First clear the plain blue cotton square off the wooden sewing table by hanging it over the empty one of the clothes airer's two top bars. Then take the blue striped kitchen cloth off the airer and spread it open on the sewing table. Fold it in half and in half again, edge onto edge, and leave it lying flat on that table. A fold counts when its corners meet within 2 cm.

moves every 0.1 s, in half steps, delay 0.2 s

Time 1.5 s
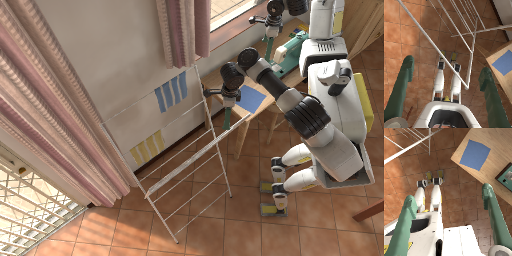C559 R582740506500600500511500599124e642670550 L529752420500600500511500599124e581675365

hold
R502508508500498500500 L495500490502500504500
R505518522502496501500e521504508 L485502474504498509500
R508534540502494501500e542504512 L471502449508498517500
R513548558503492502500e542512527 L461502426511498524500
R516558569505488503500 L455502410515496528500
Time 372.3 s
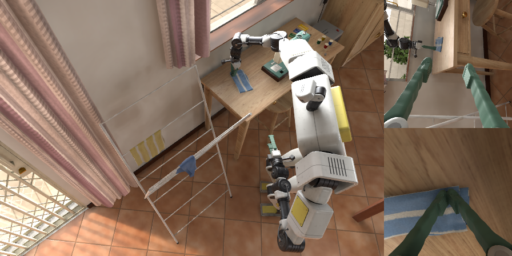C559 R567908619500600500468500595000e628803594 L610880457500528596509596472062e607858305

hold
R500502500
R499504502
R499504506
R499502509
hold
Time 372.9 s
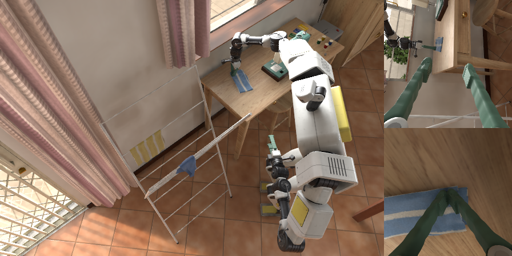C559 R567908620500600500468500595000e628804594 L610880457500528596509596472062e607858305

R501502503
hold
hold
R502478501
R503452499500500500510
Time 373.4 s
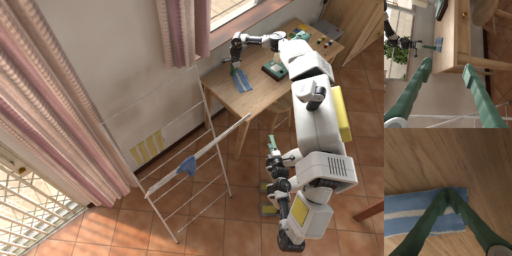C559 R567908621500600500467500595000e627804594 L610880457500528596509596472062e607858305

R507430493
R515422483500498500540
R527420472500494500500
R538424462500492500540
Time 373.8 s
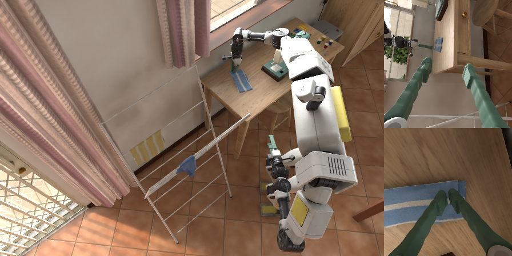C559 R568897620500600500467500595009e631799595 L610880457500528596509596472062e607858305

R543426458498492499537
R540430459497492501536
R533446466497494501500
R524464477497496498500
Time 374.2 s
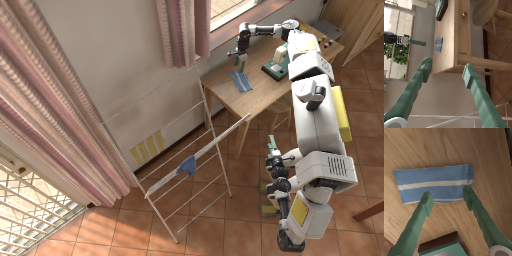C559 R577878611499600501461499592073e645783598 L610880457500528596509596473062e607858305

R510482488
R502494497498498499500
hold
hold
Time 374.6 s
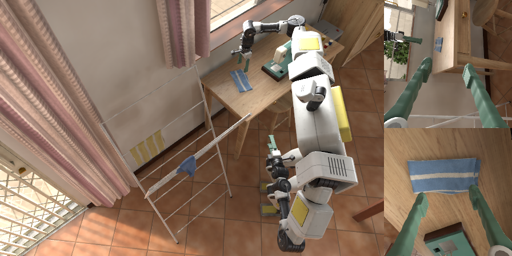C559 R580873608500600500459500591080e648779598 L610880457500528596509596472062e607858305

R500500500
hold
hold
hold
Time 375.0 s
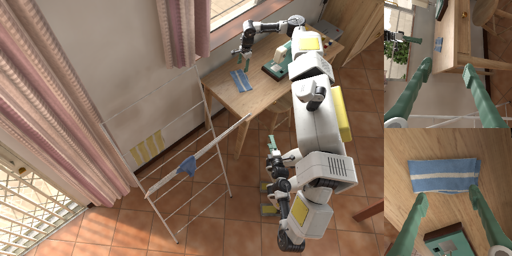C559 R580873608500600500459500591080e648779598 L610880457500528596509596472062e607858305

hold
hold
hold
hold
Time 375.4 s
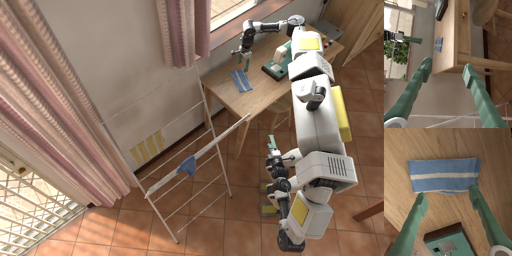C559 R580873608500600500459500591080e648780598 L610880457500528596509596472062e607858305

hold
hold
hold
hold
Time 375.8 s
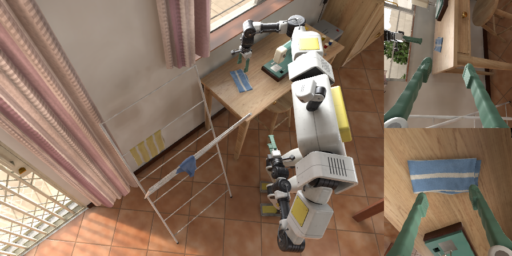C559 R580873608500600500459500591080e648780598 L610880457500528596509596472062e607858305

done
